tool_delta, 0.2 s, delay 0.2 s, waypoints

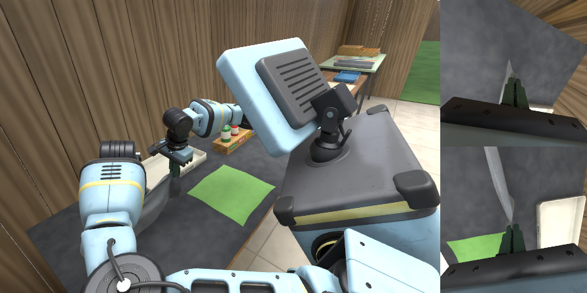R -175 475 628, -20 98 7, -83 -21 52, 2. L -283 471 445, -22 97 9, -83 -23 51, 3. Base. Camera 646, -1 51 86, 100 3 0

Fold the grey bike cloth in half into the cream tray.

R469599507474505486498 L468571503474505487501 B500500500
